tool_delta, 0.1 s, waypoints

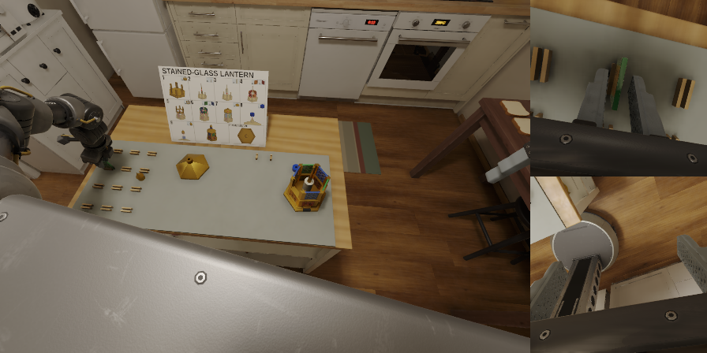R 456 317 177, 0 100 0, 97 0 -26, 110. L -634 692 479, -41 91 4, 10 0 100, 22. Base. Head 15 59. Camera 750, 0 86 51, 100 0 0

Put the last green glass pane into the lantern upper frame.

R500500500 L500500500500500500478 B500500500 E499500
